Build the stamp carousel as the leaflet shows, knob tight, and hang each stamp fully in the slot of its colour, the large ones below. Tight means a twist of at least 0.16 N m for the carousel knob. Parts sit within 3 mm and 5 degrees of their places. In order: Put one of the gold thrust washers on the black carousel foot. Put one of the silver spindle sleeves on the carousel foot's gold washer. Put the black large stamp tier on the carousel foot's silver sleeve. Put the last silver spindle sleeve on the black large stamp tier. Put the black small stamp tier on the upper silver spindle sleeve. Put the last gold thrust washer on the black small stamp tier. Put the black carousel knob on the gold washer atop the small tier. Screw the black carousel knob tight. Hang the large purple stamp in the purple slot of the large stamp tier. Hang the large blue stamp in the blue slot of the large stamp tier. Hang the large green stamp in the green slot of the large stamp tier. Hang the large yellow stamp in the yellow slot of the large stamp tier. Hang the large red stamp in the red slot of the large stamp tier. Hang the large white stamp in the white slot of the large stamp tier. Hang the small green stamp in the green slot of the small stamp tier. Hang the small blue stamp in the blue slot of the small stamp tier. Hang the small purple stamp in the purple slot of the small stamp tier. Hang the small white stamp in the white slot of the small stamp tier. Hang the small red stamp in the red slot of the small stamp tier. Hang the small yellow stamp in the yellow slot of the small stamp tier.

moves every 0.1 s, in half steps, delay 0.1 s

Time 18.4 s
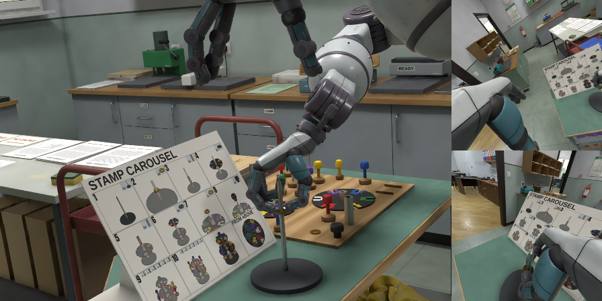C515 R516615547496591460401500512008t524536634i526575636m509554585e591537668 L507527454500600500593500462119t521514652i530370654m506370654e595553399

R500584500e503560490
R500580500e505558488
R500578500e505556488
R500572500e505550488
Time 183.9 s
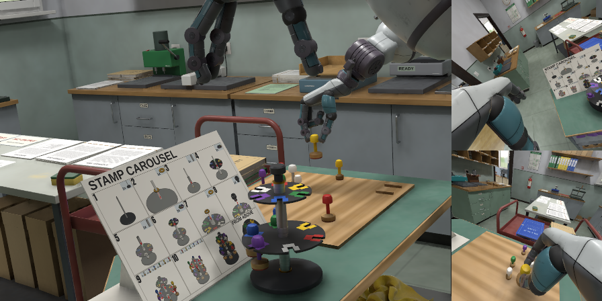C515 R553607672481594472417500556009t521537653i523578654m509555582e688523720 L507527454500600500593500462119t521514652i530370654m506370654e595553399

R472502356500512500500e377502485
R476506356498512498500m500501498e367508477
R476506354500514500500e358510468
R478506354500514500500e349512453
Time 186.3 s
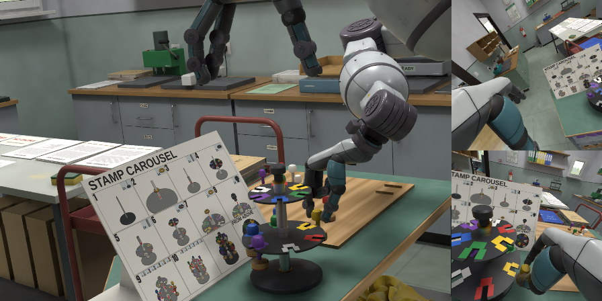C515 R537620563473594479439500579009t521537653i523578654m509556579e587545662 L507527454500600500593500462119t521514652i530370654m506370654e595554399

R470498476500500500500e486496475
R473500488500490500500e494486494
R476500500500478502500
R477500512500466502500
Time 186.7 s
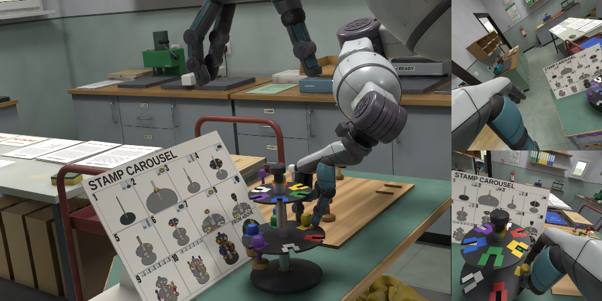C515 R531620559474594479436500577009t522538653i523579655m509556579e585544657 L507527454500600500593500462119t521514652i530370654m506370654e595553399

R477498520500458500500e528470556
R476498522500454500500e534466561
R475498520498454500500e536468559
R473498516498452502500e534470553
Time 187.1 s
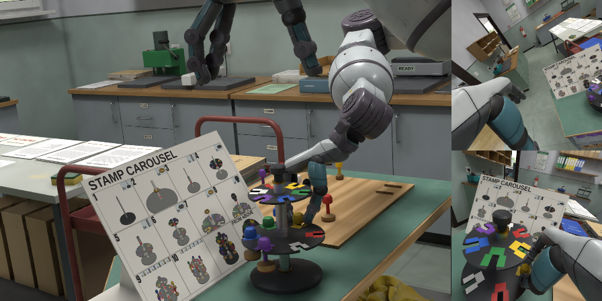C515 R527620562481594473417500556009t522538653i523579655m509556579e589539666 L507527454500600500593500462119t521514652i530370654m506370654e594554399

R473500514498452500500e533474546
R473498512498452500500e527474538
R469496512498454500500e522470530
R471502508498454500500e515470521
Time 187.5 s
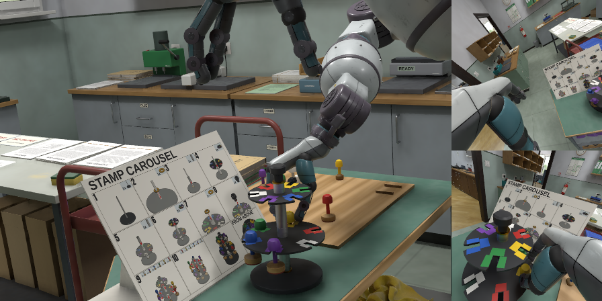C515 R522620564491594468403500526009t522538653i523579655m509556579e595532674 L507527454500600500593500462119t521514652i530370654m506370654e595553399

R470502506498454500500e507466511
R470504502498454500500e500460500
R472502500498458502500e493456489
R482498499498474502500e495468490
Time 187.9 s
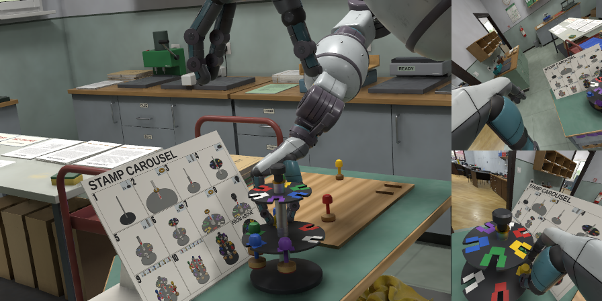C515 R516620565502594467400500494009t522538653i523579655m509556579e596525676 L507527454500600500593500462119t521514652i530370654m506370654e594554399

R494500500498490500500e498488496
R500500500
hold
hold
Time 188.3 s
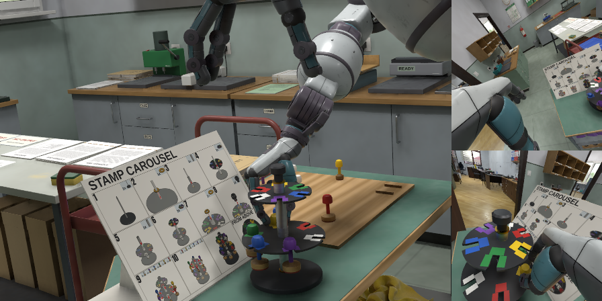C515 R515620565505594466401500486009t523538653i523579655m509556579e595521675 L507527454500600500593500462119t521514652i530370654m506370654e595554399

hold
Rt500506499i501493498
R500502498t500503499i500497499
R500502496t501500500i500501500
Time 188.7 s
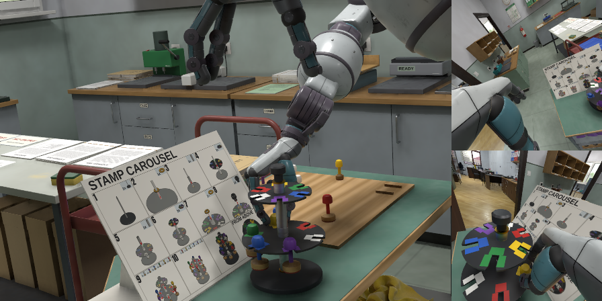C515 R515620565505594466401500486009t522538653i523579655m509556579e595521675 L507527454500600500593500462119t521514652i530370654m506370654e595553399

Rt500499500
Ri500501500
Rt500499500
Rt500498500i500501500
